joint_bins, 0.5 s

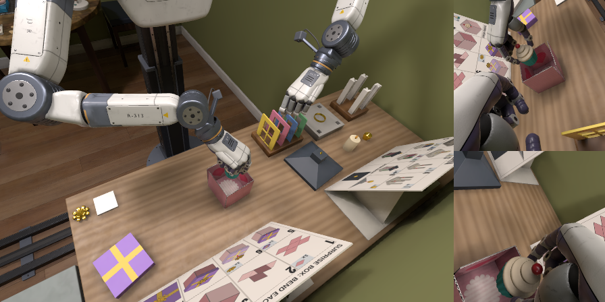R joints 47 31 -72 101 34 -56 30, 526 -21 143, 4 1 -100, 77 64 3, 30, tips 15 15 124, 15 75 126, 7 45 63, -10 42 56, -22 41 51. L joints 115 50 -148 109 -39 22 115, 471 206 220, 0 0 -100, -26 97 0, 15, tips 17 -25 106, 17 -68 108, 6 -44 74, -10 -40 66, -22 -39 60. Torso joints 843. Camera 796 -249 687, -48 36 -80, 50 86 8

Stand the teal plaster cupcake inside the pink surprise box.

124 127 127 122 124 134 127 38 128 128 128 128 128 128 128 128 128 128 128 128 128 128 128 128 128 128 128 128 128 128 42 128 128 128 128 128 128 128 128 128 128 128 128 128 128 128 128
